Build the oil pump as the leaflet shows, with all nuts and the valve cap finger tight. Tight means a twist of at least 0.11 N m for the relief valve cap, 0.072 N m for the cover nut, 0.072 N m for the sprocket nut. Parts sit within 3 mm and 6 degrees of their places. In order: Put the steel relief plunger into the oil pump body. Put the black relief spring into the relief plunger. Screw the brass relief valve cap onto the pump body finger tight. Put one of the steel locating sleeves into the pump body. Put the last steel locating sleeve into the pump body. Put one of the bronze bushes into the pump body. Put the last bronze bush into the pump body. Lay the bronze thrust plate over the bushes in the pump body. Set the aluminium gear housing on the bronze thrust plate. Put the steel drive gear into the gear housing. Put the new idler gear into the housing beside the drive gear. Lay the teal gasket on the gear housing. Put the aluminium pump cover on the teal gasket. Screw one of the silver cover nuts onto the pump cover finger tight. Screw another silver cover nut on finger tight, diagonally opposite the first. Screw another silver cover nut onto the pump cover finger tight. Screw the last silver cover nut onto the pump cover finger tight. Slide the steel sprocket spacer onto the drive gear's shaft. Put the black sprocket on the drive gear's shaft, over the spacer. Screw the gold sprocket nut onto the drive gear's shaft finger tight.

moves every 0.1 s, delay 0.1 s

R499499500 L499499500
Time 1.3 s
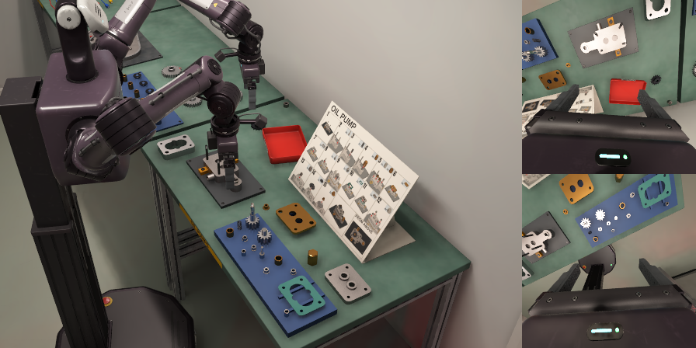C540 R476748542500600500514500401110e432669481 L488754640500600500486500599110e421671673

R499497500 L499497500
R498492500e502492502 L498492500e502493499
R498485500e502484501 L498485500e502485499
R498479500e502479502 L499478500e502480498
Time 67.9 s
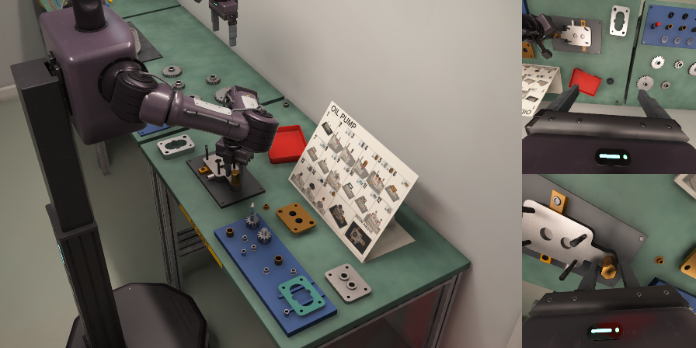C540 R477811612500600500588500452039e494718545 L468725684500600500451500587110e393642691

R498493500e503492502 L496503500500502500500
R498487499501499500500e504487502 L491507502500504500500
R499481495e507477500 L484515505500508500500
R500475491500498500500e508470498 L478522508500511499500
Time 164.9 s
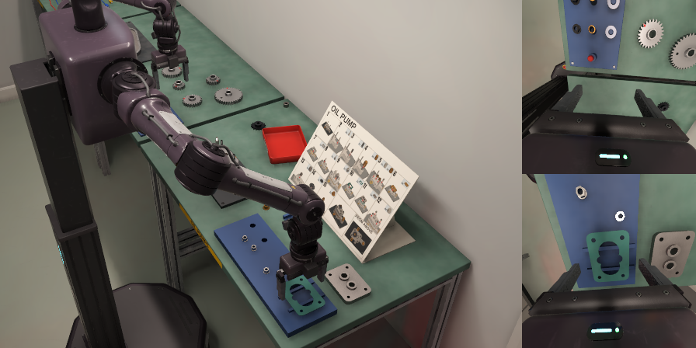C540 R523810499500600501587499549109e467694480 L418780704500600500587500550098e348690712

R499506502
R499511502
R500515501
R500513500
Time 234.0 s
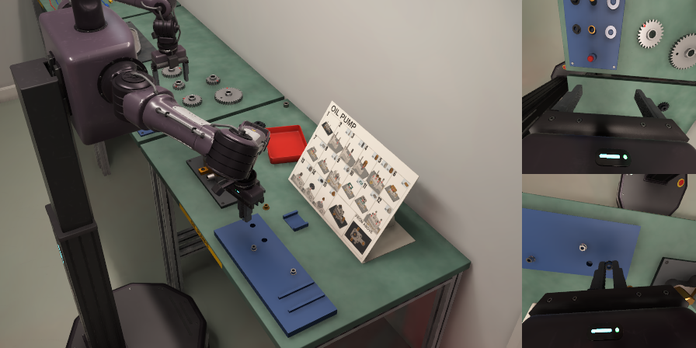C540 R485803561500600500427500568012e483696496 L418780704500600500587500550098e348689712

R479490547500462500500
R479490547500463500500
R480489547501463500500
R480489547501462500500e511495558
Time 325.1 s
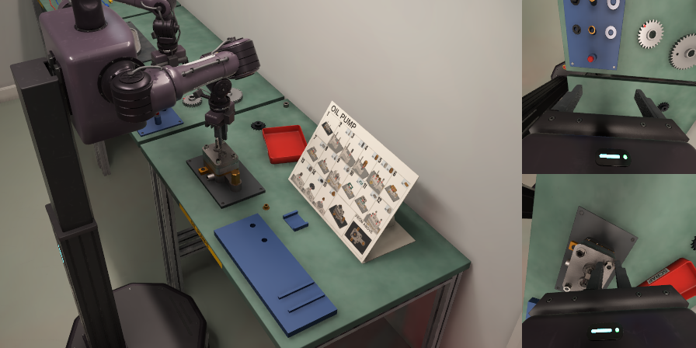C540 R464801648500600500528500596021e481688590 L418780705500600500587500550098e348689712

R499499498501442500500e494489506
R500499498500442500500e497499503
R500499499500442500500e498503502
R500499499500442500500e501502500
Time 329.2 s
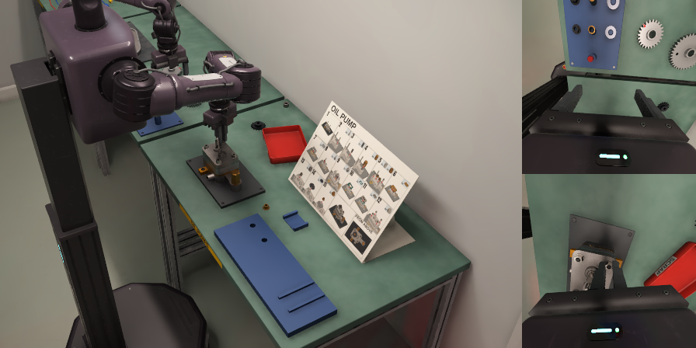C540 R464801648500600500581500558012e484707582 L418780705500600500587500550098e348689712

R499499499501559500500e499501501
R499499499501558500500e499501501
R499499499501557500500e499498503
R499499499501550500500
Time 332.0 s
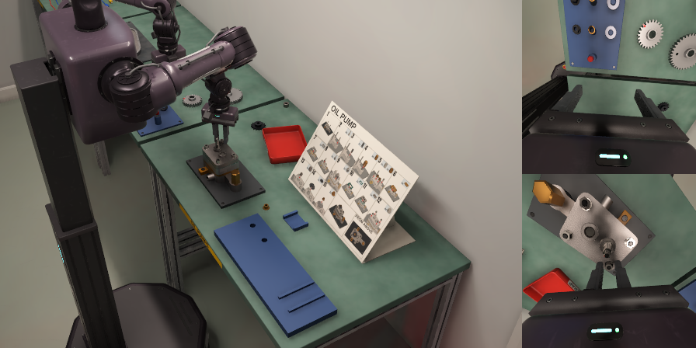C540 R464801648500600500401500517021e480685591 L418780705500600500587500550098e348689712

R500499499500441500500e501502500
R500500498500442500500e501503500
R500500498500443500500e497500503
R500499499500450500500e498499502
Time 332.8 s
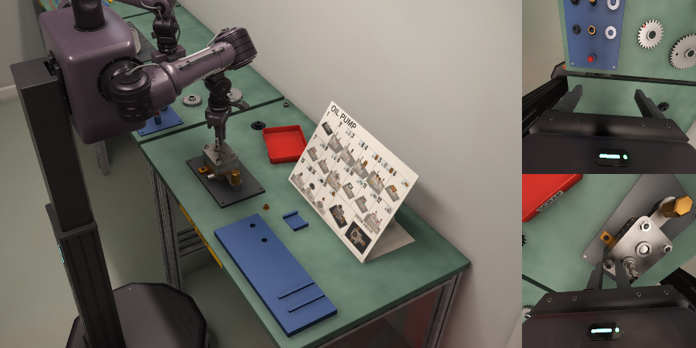C540 R464801648500600500476500403021e480686590 L418780705500600500587500550098e348689712

R500499498500500500500
hold
hold
hold
R500499498500525500500
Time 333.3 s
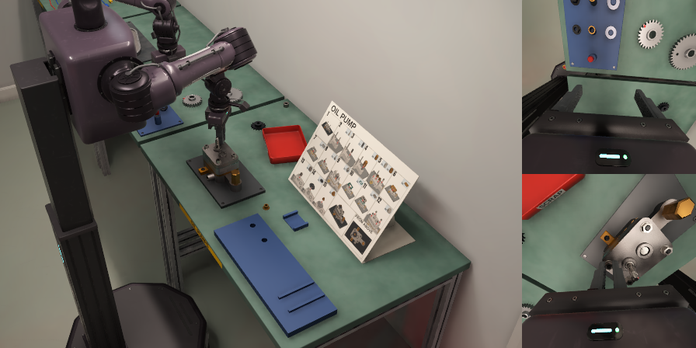C540 R464801648500600500477500403012e480686590 L418780705500600500587500550098e348689712

R500499498500550500500
R500499498500558500500
R500499498500558500500
R499499498500558500500
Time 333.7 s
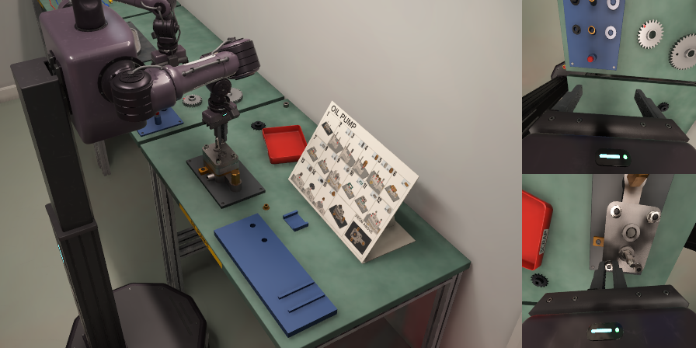C540 R464801648500600500413500451012e483694587 L418780705500600500587500550098e348689712

R499499498500558500500
R499499498501558500500
R499499498501558500500
R499499498500558500500
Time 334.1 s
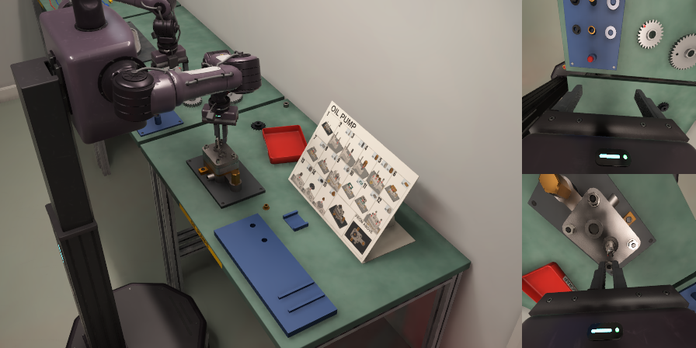C540 R464801648500600500404500527012e484701584 L418780705500600500587500550098e348689712

R498499498500558500500
R498499498500558500500e498507500
R498499498500558501500e499498502
R498499498500558501500e499501501
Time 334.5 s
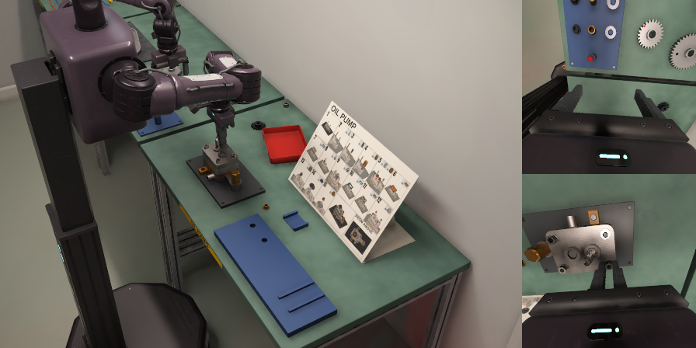C540 R464801648500600500462500592012e484707582 L418780705500600500587500550098e348689712

R498499498500558500500e498501503
R498499499500558500500e498499503
R498499499500558500500e498501502
R498499499500558500500e498500503
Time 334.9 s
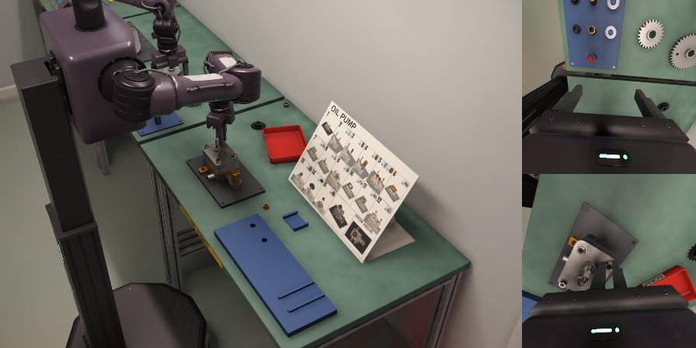C540 R464801648500600500557500582012e484707582 L418780705500600500587500550098e348689712

R498499499500559500500e499499501
R498499499501558500500e499500502
R498499499501558500500e499500502
R499499500500558500500e498503501
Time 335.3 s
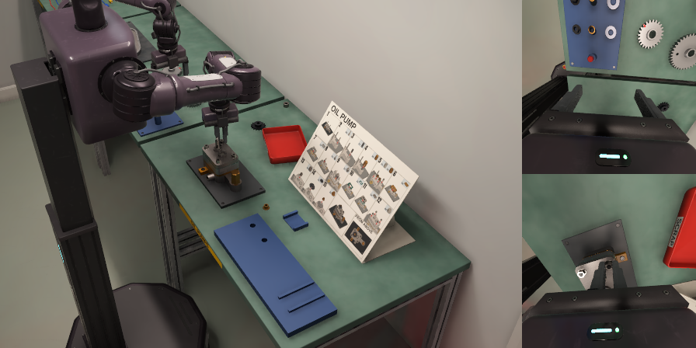C540 R464801648500600500600500506012e484707582 L418780705500600500587500550098e348689712

R499499500500557500500e498501502
R499499500501551500500
R499499500501541500510e499506499
R499499499501523500509
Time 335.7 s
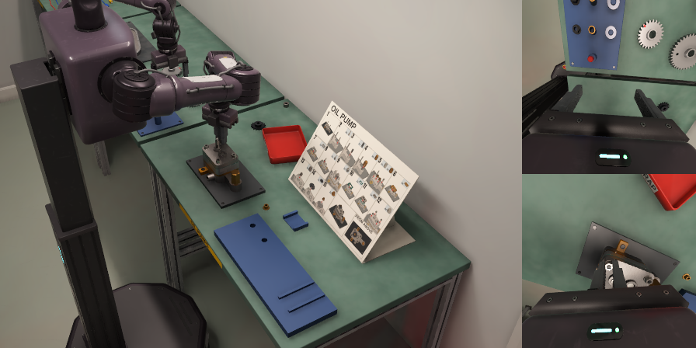C540 R464801648500600499576499436012e484708582 L418780705500600500587500550098e348689712

R499499499501507500500
R500499499
R500499499500496500500
R500499498500475500500
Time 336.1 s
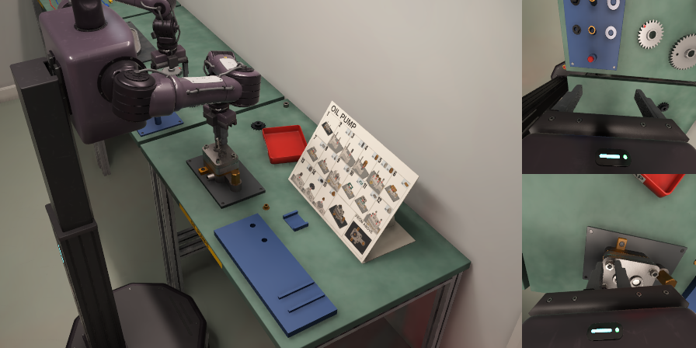C540 R464801648500600500574500433021e484709582 L418780705500600500587500550098e348689712

R500499498500453500500
R500500498500444500500e499483508
R500499499500442500500
R499499499500441500500
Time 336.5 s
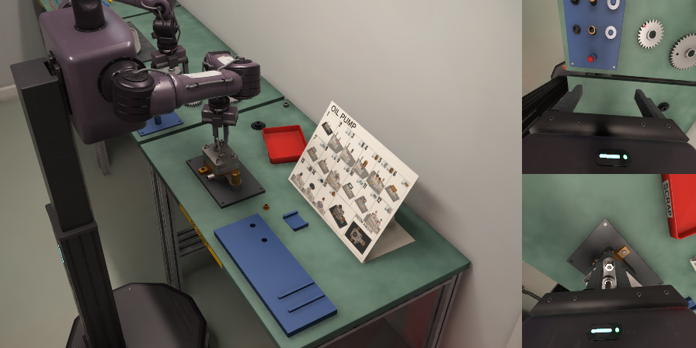C540 R464802648500600500600500494021e484704583 L418780705500600500587500550098e348689712

R499499499500442500500e496481508
R500499498500442500500
R500499498500442500500
R499499498500442500500
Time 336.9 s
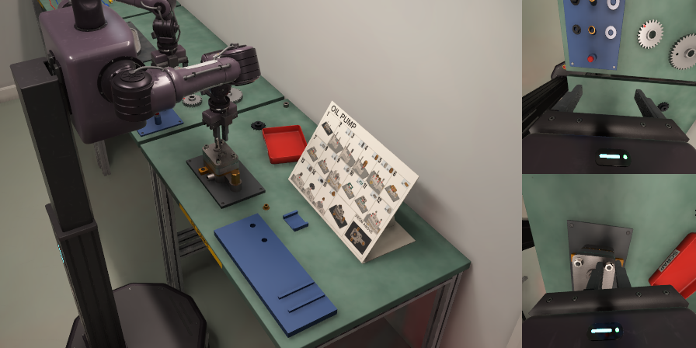C540 R464802648500600500566500575021e483696586 L418780705500600500587500550098e348689712

R500499498500442500500e493480510
R499499498500442500500
R499499499500442500500
R500499499500442500500e495495505
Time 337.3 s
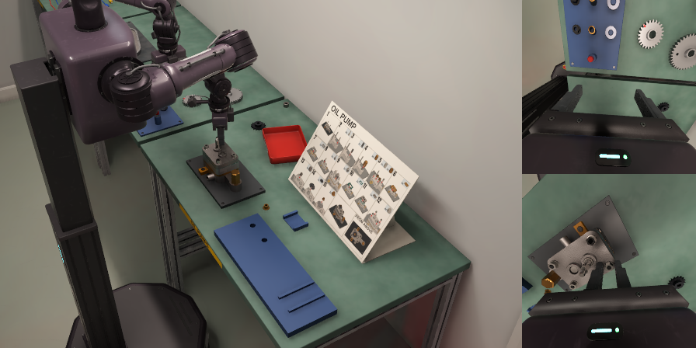C540 R464801648500600500483501599021e480687590 L418780705500600500587500550098e348689712

R500499498500442500500e499502501
R500500498500441501500e502502499
R500499498500441501500e501501500
R499499498501442500500e499501501
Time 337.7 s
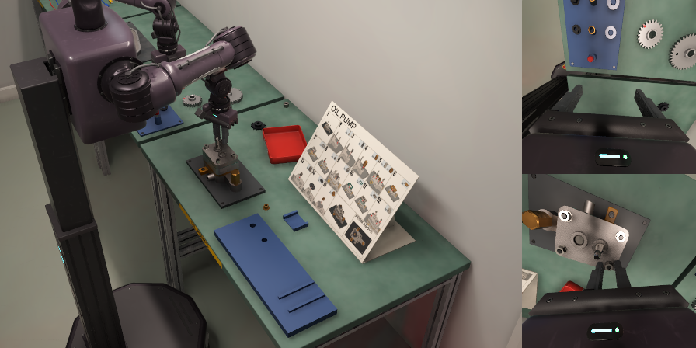C540 R464801648500600500412500548021e480686591 L418780705500600500587500550098e348689712

R499500499501442500500e499502501
R499499499500442500500e498503502
R500499499500442500500e498502502
R500499499500442500500e500501501
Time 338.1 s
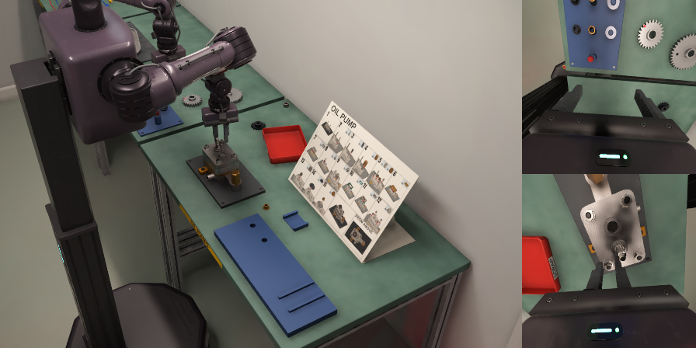C540 R464801648500600500408500462021e480686591 L418780705500600500587500550098e348689712

R499499498500443500500e500500501
R499499498500450500500e499504501
R499500498500460500479e500507500
R500499499500477500500
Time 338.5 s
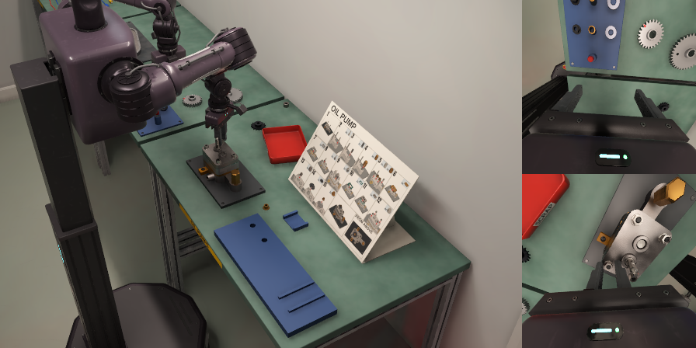C540 R464801648500600500470500405021e480687590 L418780705500600500587500550098e348689712

R500499498500492500500
R500500498
hold
hold
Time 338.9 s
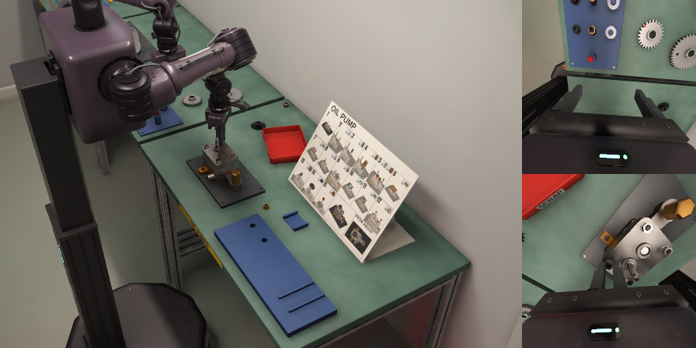C540 R464801648500600500477500403012e480686591 L418780705500600500587500550098e348689712

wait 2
R500499498500524500500
R500499498500549500500
R500499498501557500500
R500499498501556500500
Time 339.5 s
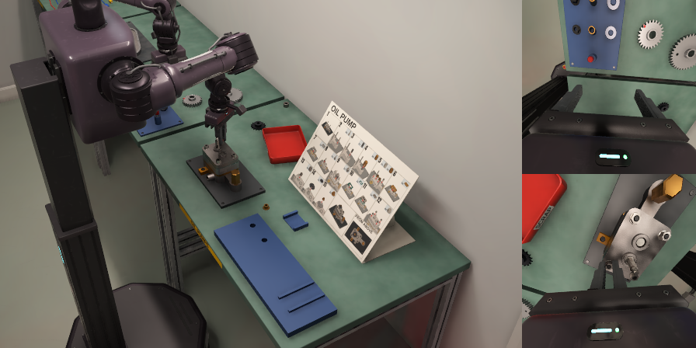C540 R464801648500600500434500425012e483692588 L418780705500600500587500550098e348689712

R499499498500556500500
R499499498500557500500
R499499498500557500500
R499499498500556500500
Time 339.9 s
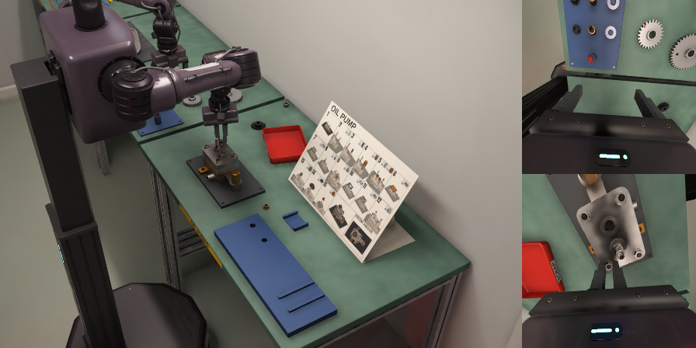C540 R464802648500600500400500491012e484699585 L418780705500600500587500550098e348689712

R499499498500556500500
R499499498500556500500
R498499498500557500500e498508500
R498499498500557500500e498503502
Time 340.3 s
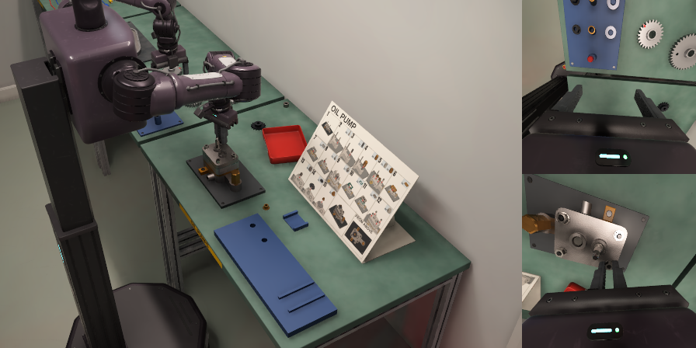C540 R464802648500600500429500570012e485707582 L418780705500600500587500550098e348689712

R498499498500556500500e498501503
R498499498500556500500e498500503
R498499499500556501500e498500503
R498499499500557501500e498499504
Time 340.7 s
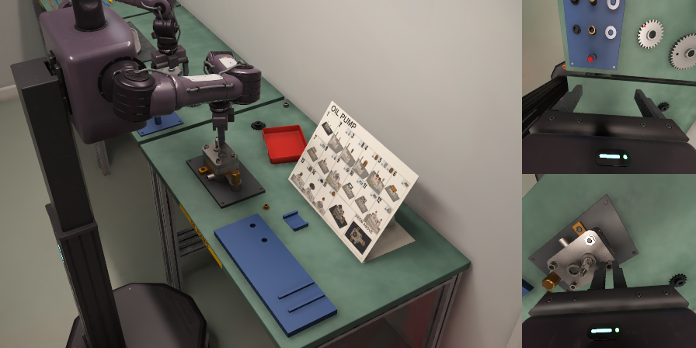C540 R464802648501600500508500600012e484707582 L418780705500600500587500550098e348689712

R498499499500557500500e498500503
R498499499500556500500e498502502
R498499499500556500500e498500503
R498499499501557500500e499499502
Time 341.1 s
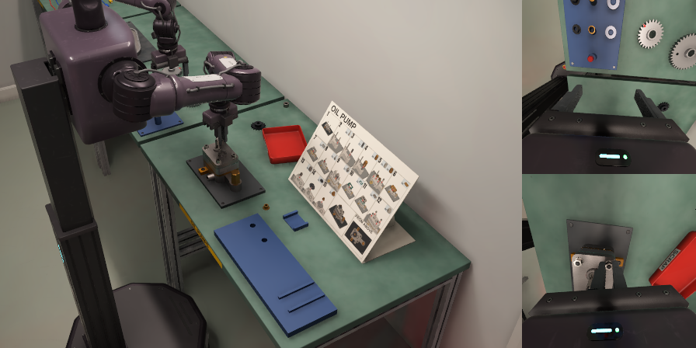C540 R464802648500600500581500558012e484707582 L418780705500600500587500550098e348689712

R499499500501557500500e499500501
R499499500501557500500e499500502
R499499500501557500500e499502501
R499499500501553501500
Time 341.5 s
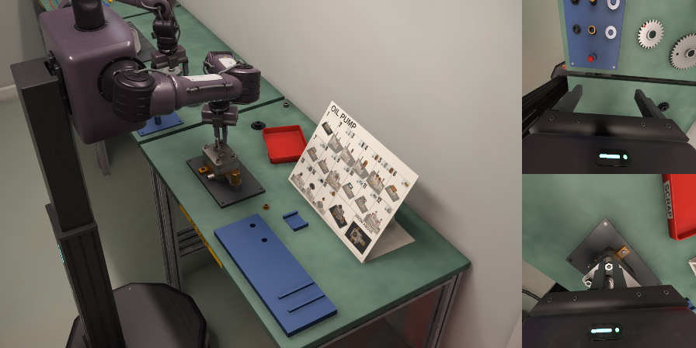C540 R464802648501600500594499465012e484707582 L418780705500600500587500550098e348689712

R499499499501534501500
hold
hold
R499499499500501500500
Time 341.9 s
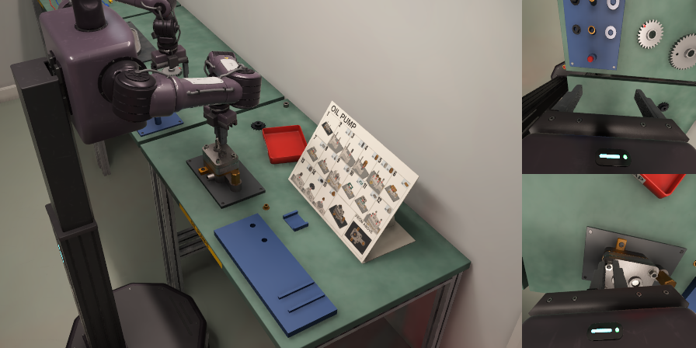C540 R464802648500600500573500431013e484710581 L418780705500600500587500550098e348689712

hold
hold
R499499499500501500510
R499499499500501500508
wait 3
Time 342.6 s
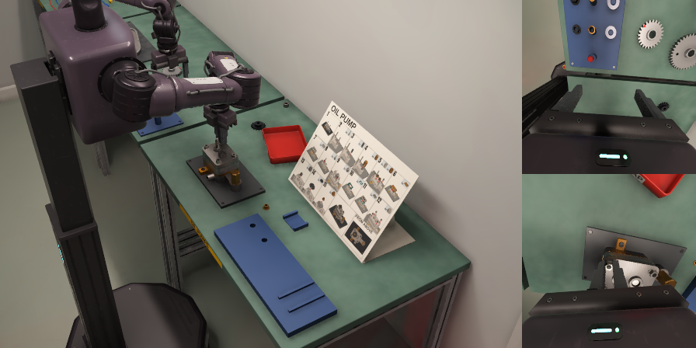C540 R464802648500600500572500431013e484710581 L418780705500600500587500550098e348689712

hold
hold
R500494497500499500500
R501488496
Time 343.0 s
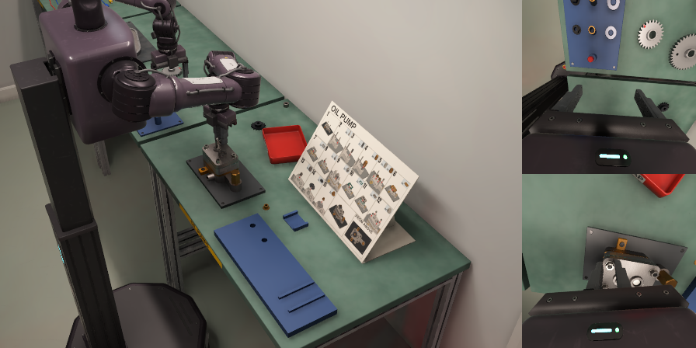C540 R464802648500600500572500431021e484710581 L418780705500600500587500550098e348689712

R503481491500498500500e507480497
R505475484500497500500e512469491
R510474474500495500500e516465481
R514477465500493500500e517468473
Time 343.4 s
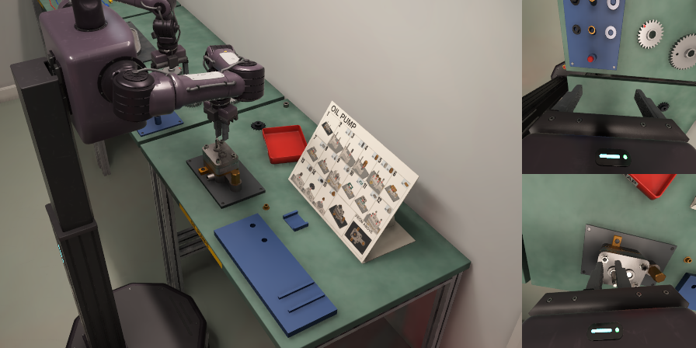C540 R466792644501600500575500434021e490698576 L418780705500600500587500550098e348689712

R517483457500492500500e518479465
R518490454500492501503e516489458
R519494451499491501500e513493455
R520494451499490500505e510490454
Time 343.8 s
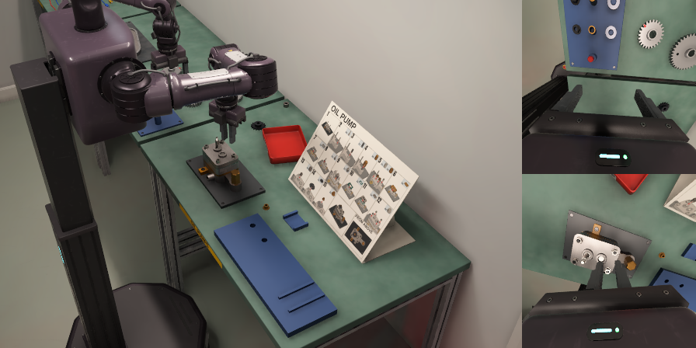C540 R473786625500600501582500443021e497690557 L418779705500600500587500550098e348689712

R520496451500491500500
R520496452500491500500
R519495452500490500500
R519495451499491500503
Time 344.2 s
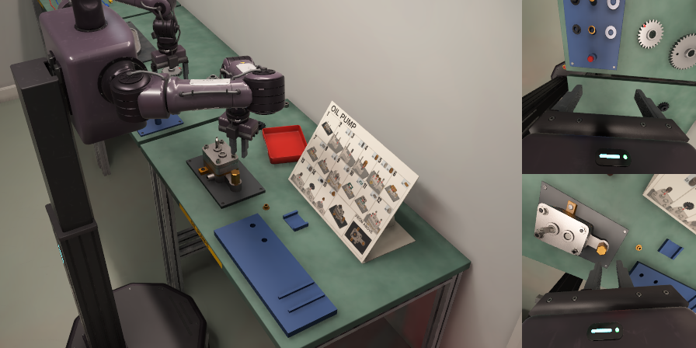C540 R483784604500600501590500456026e498688534 L418780705500600500587500550098e348689712

R520496451499491500500e491493453
R520496451500491500500e487493453
R520495451500491500500 Le503499501
R520496451500491499500
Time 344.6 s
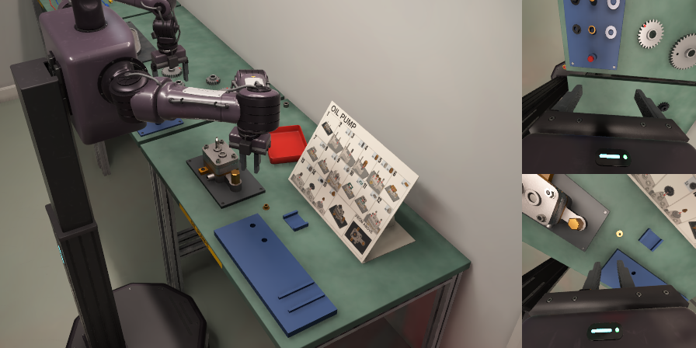C540 R491782582500600500595500469029e492685511 L418779705500600500587500550098e348689712

R520496451500490500500
R519495453500490500500
R517496458499492500500
R514497466499494499500
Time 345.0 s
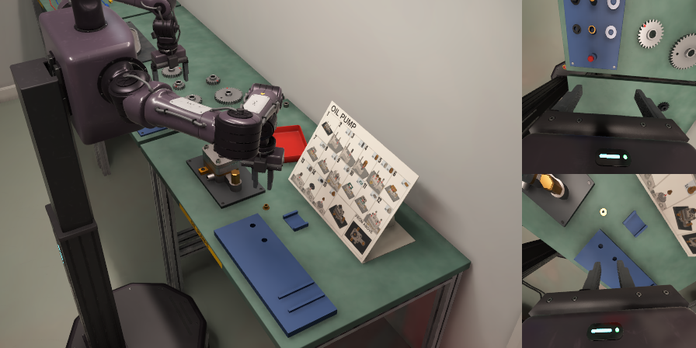C540 R499781563500600501598500482029e483687496 L418780704500600500587500550098e348689712

R509497476499495499500
R505498485500497500500
R502499493
hold
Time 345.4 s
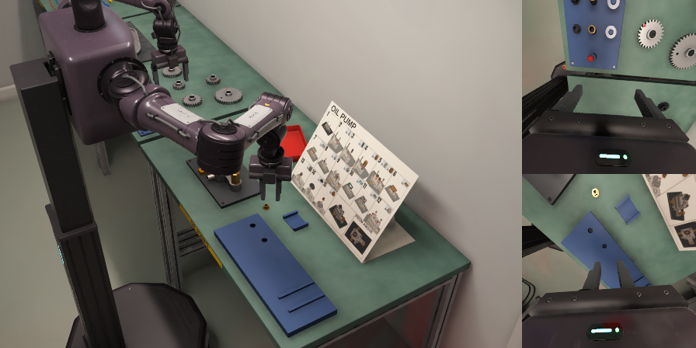C540 R504780552500600500599500490029e476689488 L418780704500600500587500550098e348689712

hold
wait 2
R499500500
R499500501
hold
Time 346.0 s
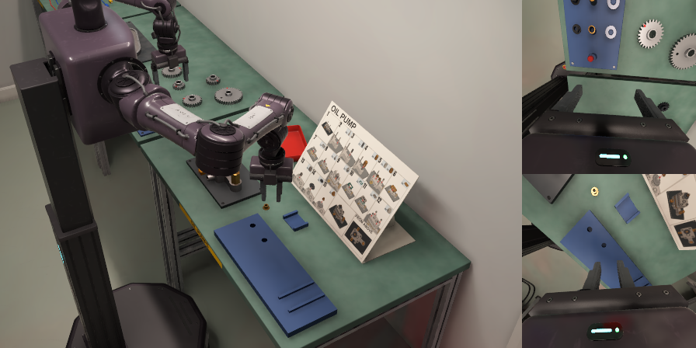C540 R504780552500600500599500490029e476689488 L418780704500600500587500550098e348689712

R499499500
hold
hold
B500501497
B501505486
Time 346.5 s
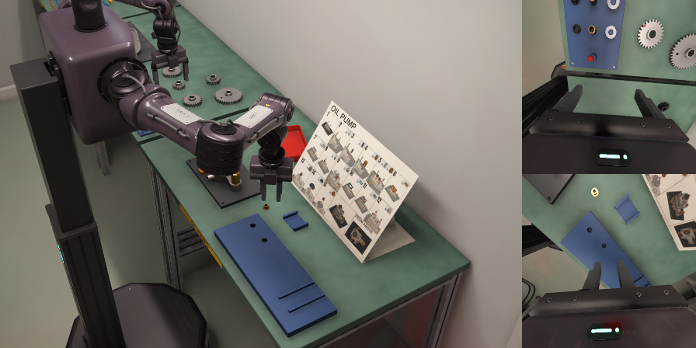C540 R504780552500600500599500489029e476689488 L418780704500600500587500549098e348689712

B501510472
B502515458
R498499501 B503519447
B503522438
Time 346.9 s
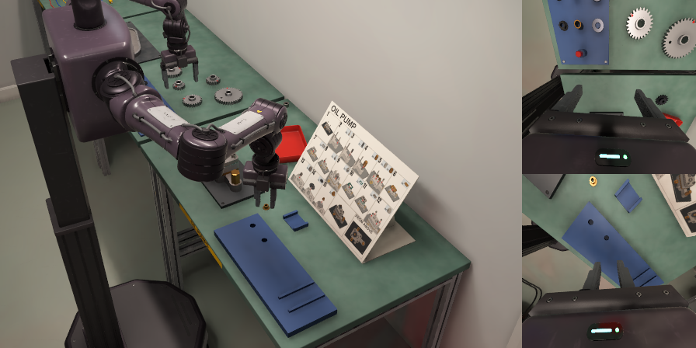C540 R499780544500600500598500480029e467689484 L429779704500600500591500541098e357689718

B504524432
B504524429
B504524430
B504523434
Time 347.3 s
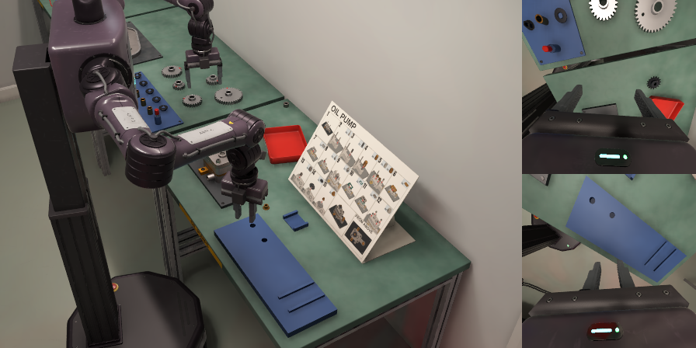C540 R483780529500600500590500457029e435689478 L453780702500600500598500518098e389689732

B503521441
B502517450
B502513462
B502508476
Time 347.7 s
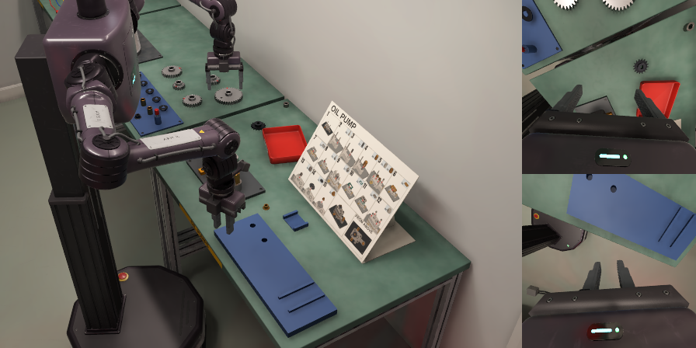C540 R471780522500600500582500443029e416689478 L468780697500600500600500502098e410689736

hold
hold
hold
hold
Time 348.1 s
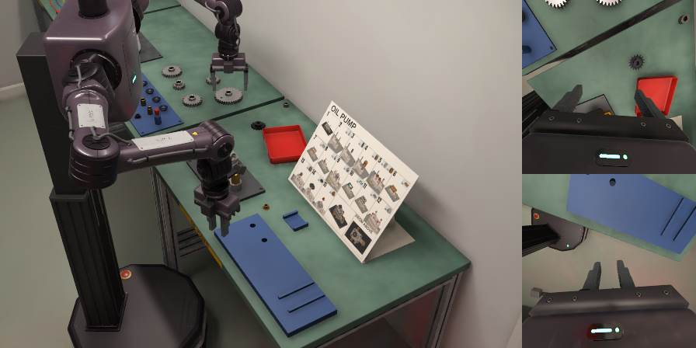C540 R470780521500600500582500442029e414689478 L470780695500600500600500501098e412689736

hold
hold
L503502504499495500500
L508505507499489500492
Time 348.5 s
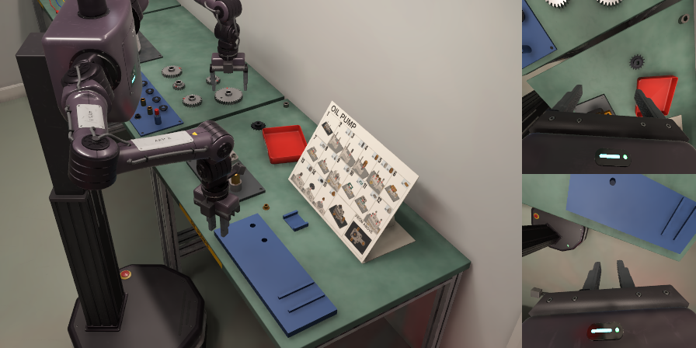C540 R470780521500600500582500442029e414689478 L470780696500600499600500504098e412689736

L516510513499481500500
L523515519498472500478
L530519525497464499500
L535522529497459498461
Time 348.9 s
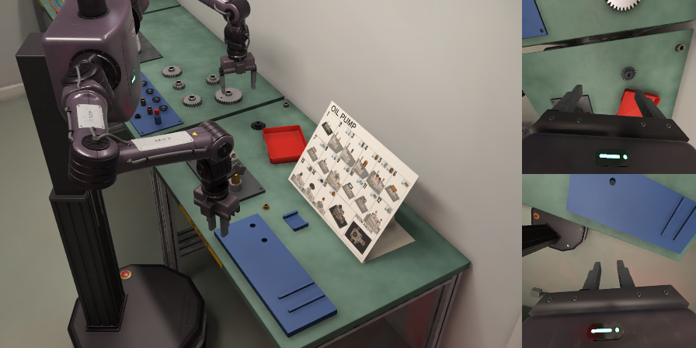C540 R470780521500600500582500442029e414689478 L478785703501600497593500537096e415690735

L536523531497457497500
L537523531497456496469e522506492
L537522531498456496500e525507489
L538521531499456496491
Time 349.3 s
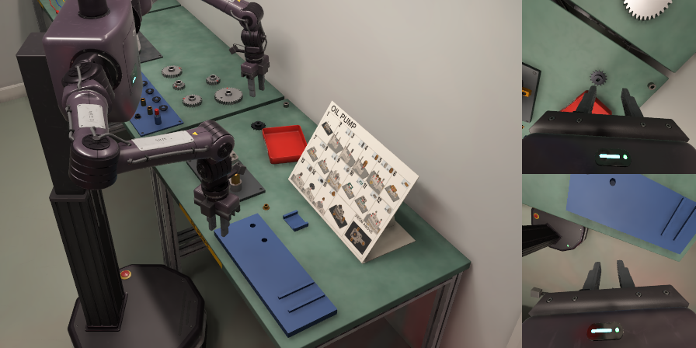C540 R470780521500600500582500442029e414689478 L498797718508600495543501590044e426693731

L537523531500456496500
L536523531500457496500
L533523529501460496500
L530522526501464496500
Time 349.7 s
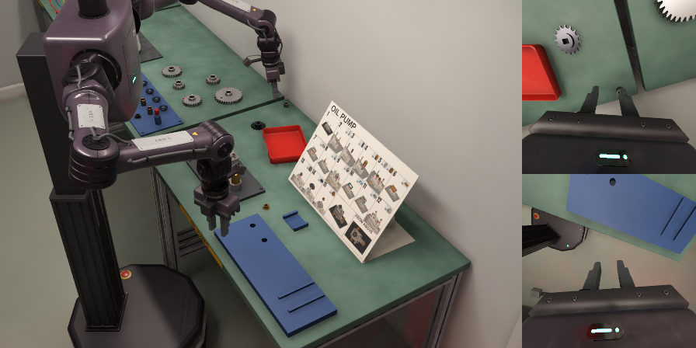C540 R470780521500600500582500442029e414689478 L512807730513599501486500599037e436699725

L522520519501473497500
L513518512501482498500
L506512505501491499500
L501507502501497499500
